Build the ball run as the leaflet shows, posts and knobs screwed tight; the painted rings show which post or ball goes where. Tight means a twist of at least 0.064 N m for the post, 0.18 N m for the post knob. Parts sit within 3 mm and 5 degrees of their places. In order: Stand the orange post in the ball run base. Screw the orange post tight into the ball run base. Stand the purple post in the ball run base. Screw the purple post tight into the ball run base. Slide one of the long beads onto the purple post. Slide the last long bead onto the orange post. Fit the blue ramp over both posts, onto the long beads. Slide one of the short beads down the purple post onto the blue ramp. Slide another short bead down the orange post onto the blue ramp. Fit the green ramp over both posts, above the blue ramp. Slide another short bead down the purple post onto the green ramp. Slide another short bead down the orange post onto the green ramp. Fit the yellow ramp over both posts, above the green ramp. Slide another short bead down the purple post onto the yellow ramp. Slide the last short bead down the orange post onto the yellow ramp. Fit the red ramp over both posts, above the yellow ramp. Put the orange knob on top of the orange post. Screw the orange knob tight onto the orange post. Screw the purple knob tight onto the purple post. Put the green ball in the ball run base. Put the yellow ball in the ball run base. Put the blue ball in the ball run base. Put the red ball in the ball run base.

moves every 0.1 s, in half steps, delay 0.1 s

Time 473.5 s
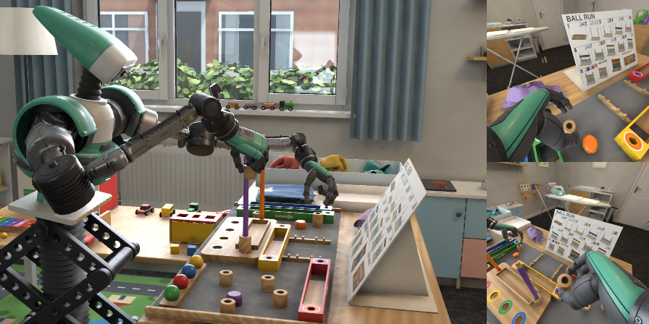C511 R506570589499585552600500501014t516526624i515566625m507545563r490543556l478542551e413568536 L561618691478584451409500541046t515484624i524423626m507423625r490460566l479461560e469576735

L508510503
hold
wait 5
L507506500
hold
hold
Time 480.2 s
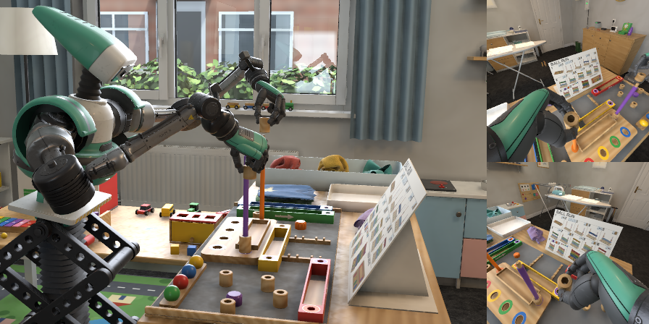C511 R506570589499585552600500501015t515526624i515565625m507545563r490543556l478542551e413568536 L518553686476586454409497541024t514475625i524436626m506436625r490457556l478458551e453559765

hold
hold
L502504501
L501506498503500500500
L501508498
L500508497503500500500
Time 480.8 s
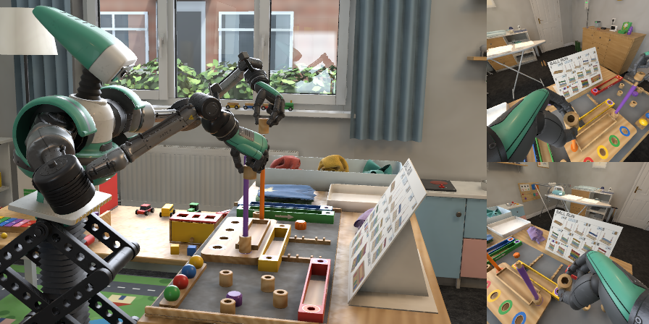C511 R506570589499585552600500501015t515526624i515565625m507545563r490543556l478542551e413568536 L518553686476586455409496541024t514475625i524436626m506436625r490457556l478458551e453559765

L500512500503500500500
L502514501
L503514502
L503514502
L503514502
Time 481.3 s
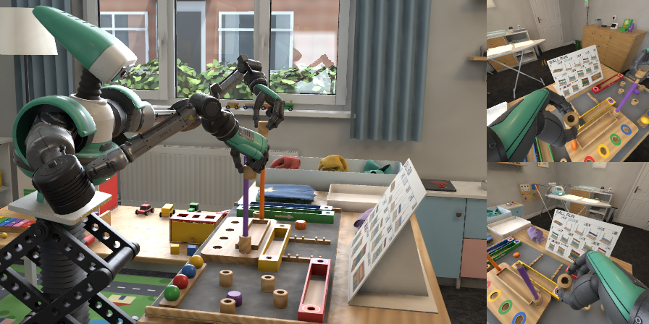C511 R506570589499585552600500501015t515526624i515565625m507545563r490543556l478542551e413568536 L518556685477587456409496541024t514475625i524436626m506436625r490457556l478458551e453559765

L503514502
L503514502
L503514502
L502514501
Rt501511497 L502514501
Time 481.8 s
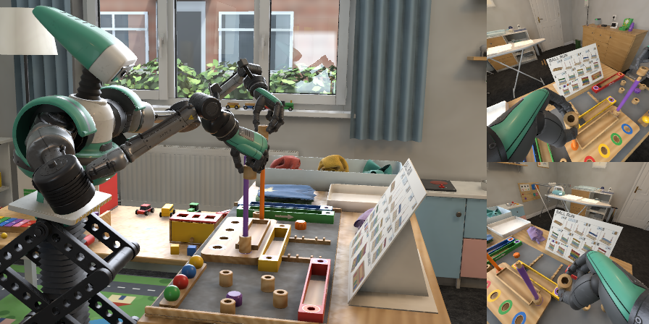C511 R506570589499585552600500501015t515526624i515565625m507545563r490543556l478542551e413568536 L518559685477587456409496541024t514475625i524436626m506436625r490457556l478458551e452560766

L502514501t503489497m500503500
L503516502t503490498i499508497m500502500
L504514501
L503512500t502490498
L502508501
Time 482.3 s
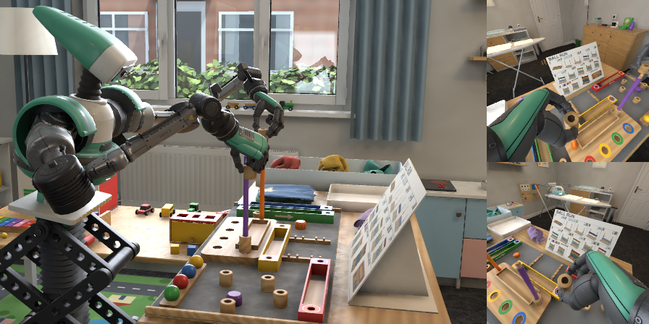C511 R506570589499585552600500501014t515526624i515565625m507545563r490543556l478542551e413568536 L518561685477587456409496541024t515475624i524436626m506436625r490457556l478458551e451561767

hold
hold
hold
L503512500
L503524500
L503542500
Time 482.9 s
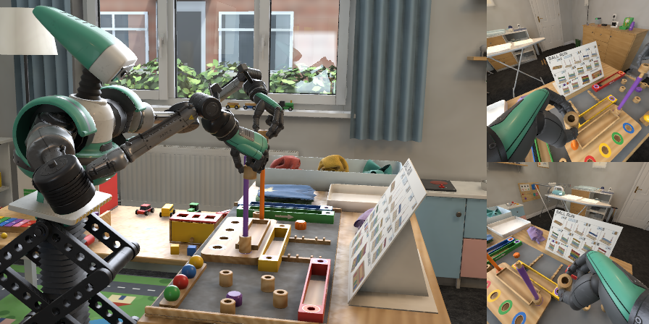C511 R506570589499585552600500501014t515526624i515565625m507545563r490543556l478542551e413568536 L518562685477587456409496541024t515475624i524436626m506436625r490457556l478458551e451562767

L503556500t502488498
L503566500t502487497i498509498m500503499
L502568501t502488497i499508498
L500572503t502490498i499507498m500502499e483508510
L500574503e484506511
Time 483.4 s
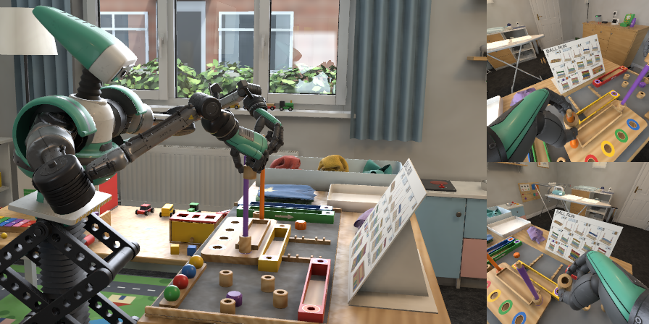C511 R506570589499585552600500501014t515526624i515565625m507545563r490543556l478542551e413568536 L518578685477587456409496541024t514475624i524437626m506436625r490457556l478458551e446566770

Re483492492 L500574500t503488498i498508498
Rt502511498 L500576500
L502570501t502487497i499509497m500504499
L500574503i499509497
L502572501
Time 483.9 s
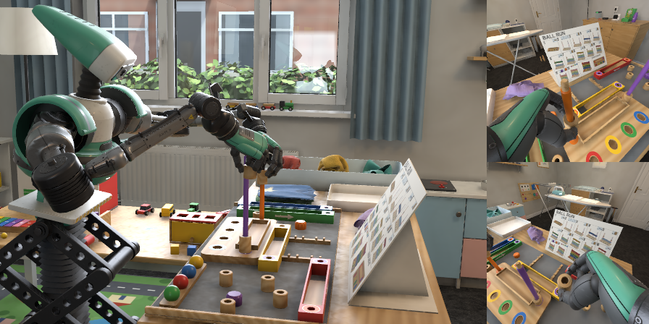C511 R506570589499585552600500501014t516526624i515565625m507545563r490543556l478542551e413567536 L518594685477587456409496541024t514475625i524437626m506435625r490457556l478458551e443568772

L502572501
L502572501
L502572501
L504568501
L503562502
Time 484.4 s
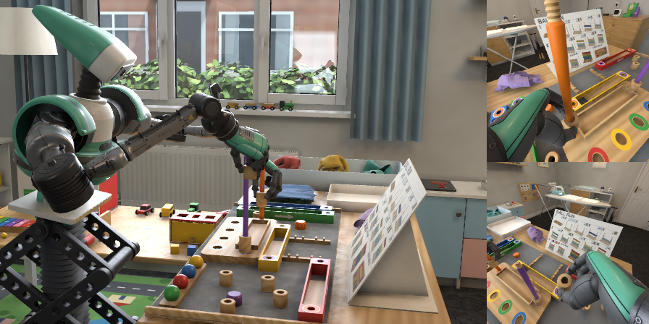C511 R506570589499585552600500501014t516526624i515565625m507545563r490543556l478542551e413567536 L518614685477587456409496541022t514473624i524437626m507436625r490457556l478458551e442574771

L503548502
L502532501
L503516502
hold
hold
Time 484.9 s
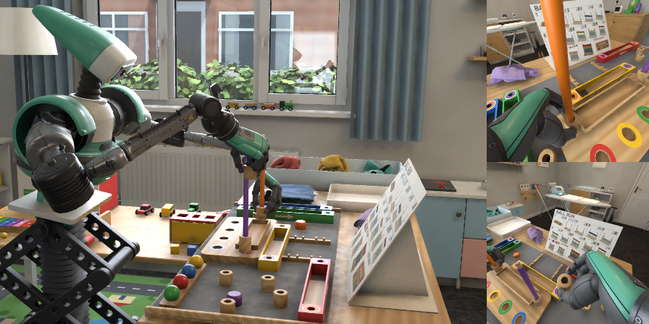C511 R506570589499585552600500501014t516526624i515565625m507545563r490543556l478542551e413567536 L518622685477587456409496541021t514472624i524437626m507436625r490457556l478458551e441576770

hold
hold
L502502501
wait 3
Lt502495499i499504499m500502500
Lt500499500i500501500m500500501
Lt500501500i500499500m500499500
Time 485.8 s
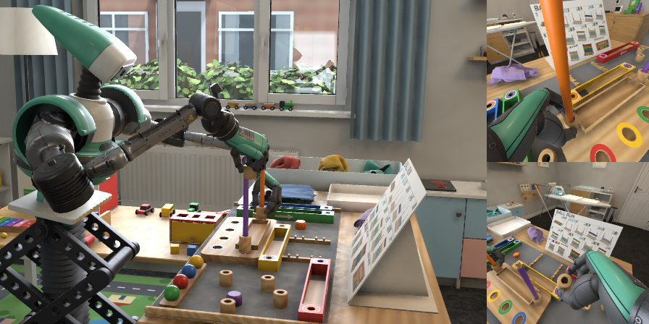C511 R506570589499585552600500501014t516526624i515565625m507545563r490543556l478542551e413567536 L518622685477587456409496541021t514473624i524437626m507436625r490457556l478458551e441576770

Lt500501500i500498500m500498500
Lt500502500i500498500m500497500
Rt500511497 Lt500503500i500497500m500497500
Lt501508500i500490500m500491500r500500503l501502502
Lt501513500i500485499m500487499r500501504l500501503
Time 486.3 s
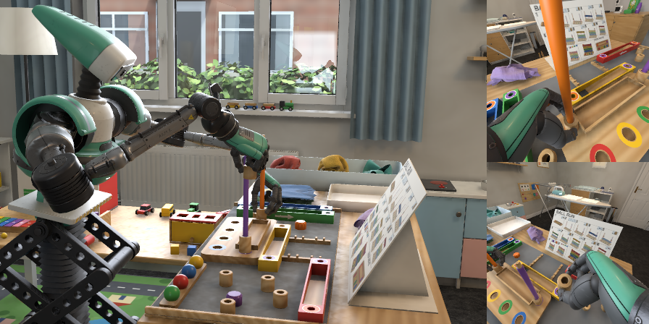C511 R506570589499585552600500501014t516526624i515565625m507545563r490543556l478542551e413567536 L518622685477587456409496541029t514476624i524433626m507432626r490457556l478458551e441576770

Li500487499m500488499r500502507l501502505
Lt500506500m500493500l500501504
Lr500499503
Lr500500502l500500502
Lr500500502
Ll500500502
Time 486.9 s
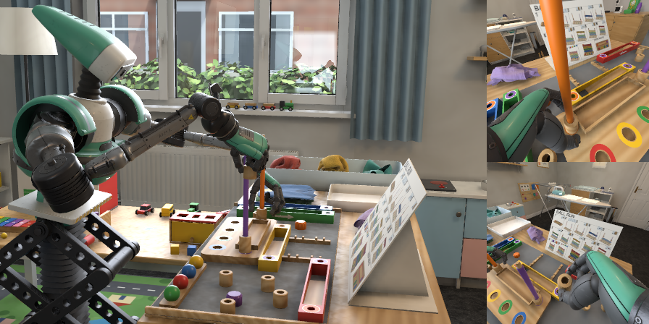C511 R506570589499585552600500501014t516526624i515565625m507545563r490543556l478542551e413567536 L518622685477587456409496541055t515488624i524418625m507418625r490459564l478460558e441576770

Lr500501501
Lr500501501l501501501
L504500508
L507494518
L512482534
L521468556
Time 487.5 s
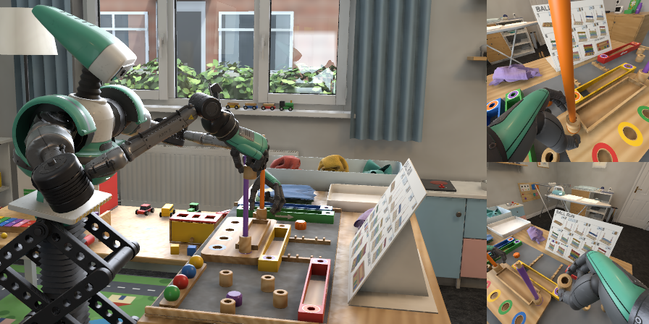C511 R506570589499585552600500501014t516526624i515565625m507545563r490543556l478542551e413567536 L519620689477587456409496541055t515488624i524418625m507418625r490460566l479461559e441575771

L526468559501506498500
L523480547505518494500
L518494533507528490500
L517498528507530490500
L515498526507530490500
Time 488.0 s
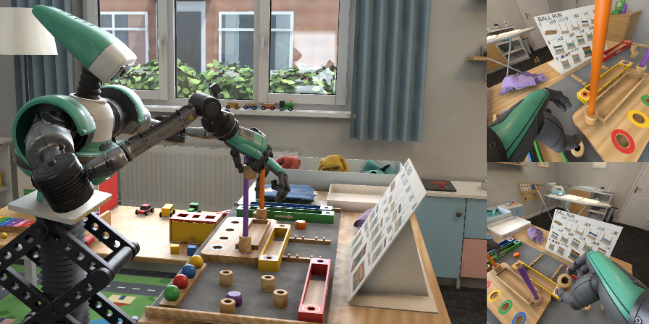C511 R506570589499585552600500501014t516526624i515565625m507545563r490543556l478542551e413567536 L523615699476589463415499553055t515488624i524418625m507418625r490460566l479461559e441573772

L517496528508530489500
L517496528508532489500
L516498529508532489500
L515498526508530489500
L514496528508530489500
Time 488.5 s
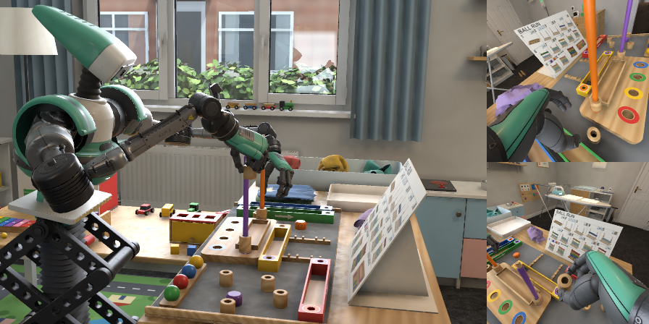C511 R506570589499585552600500501014t516526624i515565625m507545563r490543556l478542551e413567536 L527613707477595477436502577055t515488624i524418625m507418625r490460566l479461559e447575767

L514494528508530489500
L514496528508530489500e517488490
L514498528508530489500
L516498529508530489500
L516498529508530489500
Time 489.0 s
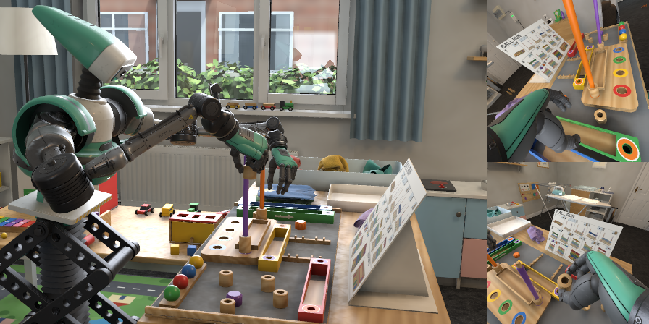C511 R506570589499585552600500501014t516526624i515565625m507545563r490543556l478542551e413567536 L530611715483598490460502591055t515488624i524418625m507418625r490460566l479461559e452573763

L516500529508530489500
L515510526507530488500
L514522525502530487500
L514528525501530486500
L515528526502530484500
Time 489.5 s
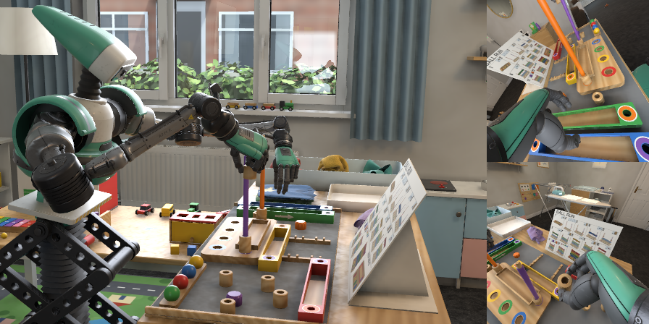C511 R506570589499585552600500501014t516526624i515565625m507545563r490543556l478542551e413567536 L533614722493600498486501599055t515488624i524418625m507418625r490460566l479461559e456573759

L515528526502528484500
L514530528500528483500
L514532528499528484500
L512532527501528486500
L512526521501522488500
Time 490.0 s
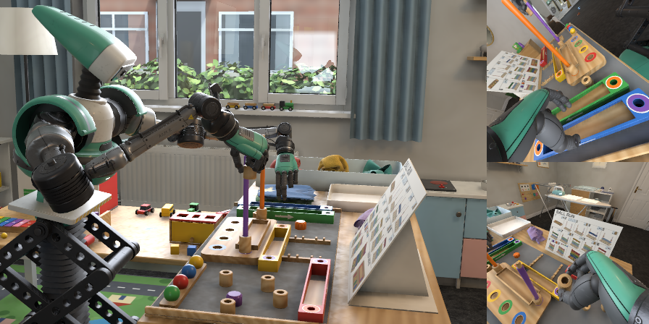C511 R506570589499585552600500501014t516526624i515565625m507545563r490543556l478542551e413567536 L536620728507600498510501599055t515488624i524418625m507418625r490460566l479461559e458574756

L509518514502516491500
L507512510501508496500
hold
L505504504500500500500
L506504502
hold
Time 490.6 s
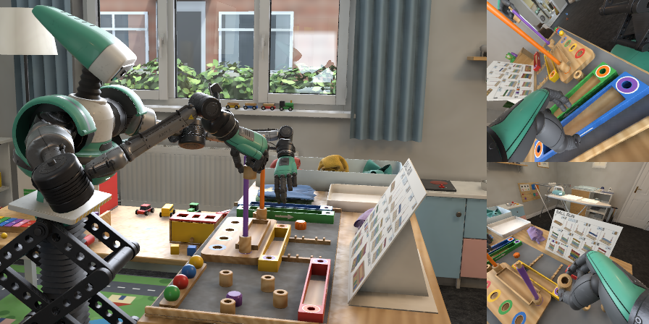C511 R506570589499585552600500501014t516526624i515565625m507545563r490543556l478542551e413567536 L537623730512599498520500598055t515488624i524418625m507418625r490460566l479461559e459574754

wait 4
L508504503
hold
hold
hold
L506506502
L506508502
L508510503
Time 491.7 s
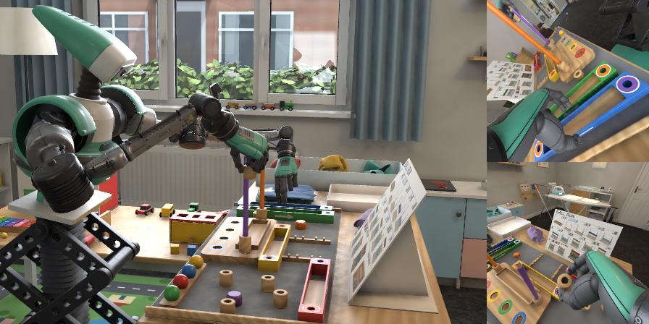C511 R506570589499585552600500501014t516526624i515565625m507545563r490543556l478542551e413567536 L537623730512599498520500598055t515488624i524418625m507418625r490460566l479461559e460574754

L508514503
L508514503
L506514505
L506514505
L508516503
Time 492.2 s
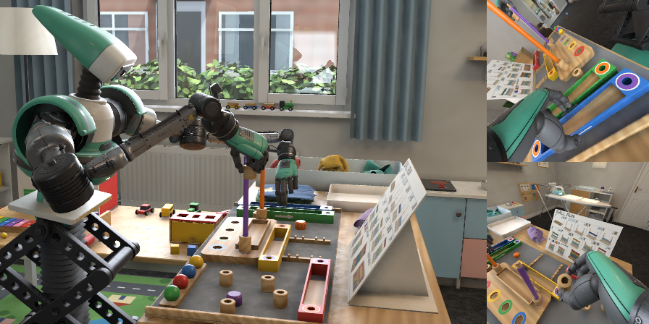C511 R506570589499585552600500501014t516526624i515565625m507545563r490543556l478542551e413567536 L538626730512599498520500598055t515488624i524418625m507418625r490460566l479461559e460575753

L508516503
L508516503
L506516505
L506516505
L507518508i499500501
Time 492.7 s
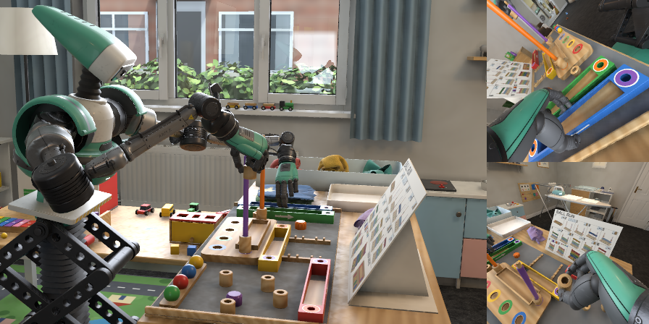C511 R506570589499585552600500501014t516526624i515565625m507545563r490543556l478542551e413567536 L538628731512599498520500598055t515488624i524418625m507419625r490460566l479461559e461575751

L508522509m500499500
L506504499
Lm500497501
hold
hold
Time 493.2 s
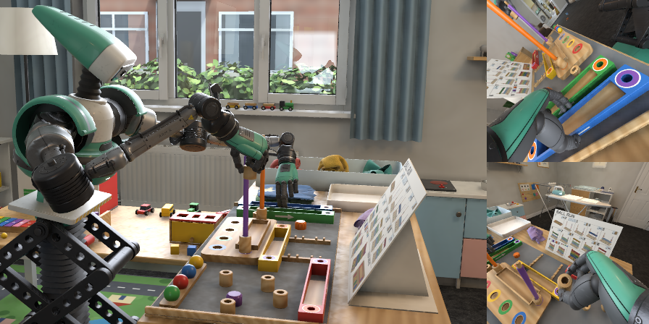C511 R506570589499585552600500501014t516526624i515565625m507545563r490543556l478542551e413567536 L538629731512599497520500598054t515488624i523419626m506419625r490460566l479461559e461576751

Lm500497501
hold
Lm500496501
L505506504
L504508505
L505512506
L505514506m500496500
L506516505502502501500
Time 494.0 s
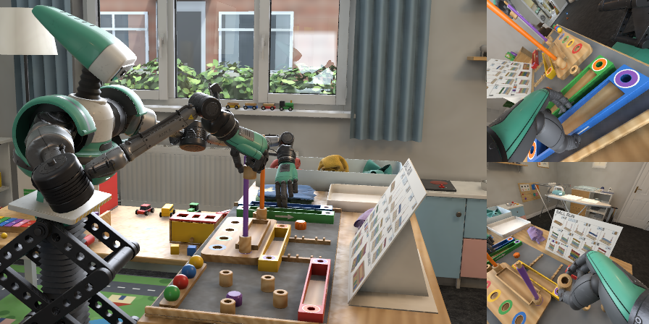C511 R506570589499585552600500501014t516526624i515565625m507545563r490543556l478542551e413567536 L538629731512599497520500598055t515488624i523419626m506419626r490460566l479461559e461576751

L508518503m501496500
L506504502500500500500m501496501
L506504502502500501500
hold
hold
